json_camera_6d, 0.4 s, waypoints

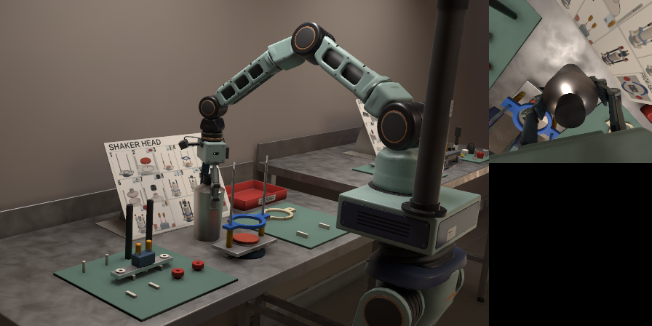R -107 110 1787, -6 97 22, -35 -23 91, 89. Base. Camera 619, 7 -97 -22
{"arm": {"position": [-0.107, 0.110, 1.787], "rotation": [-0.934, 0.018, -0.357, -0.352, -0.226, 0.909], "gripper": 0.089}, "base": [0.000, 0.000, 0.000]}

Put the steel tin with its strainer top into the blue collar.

{"arm": {"position": [-0.106, 0.091, 1.783], "rotation": [-0.934, 0.018, -0.357, -0.352, -0.225, 0.909], "gripper": 0.069}, "base": [0.000, 0.000, 0.000]}
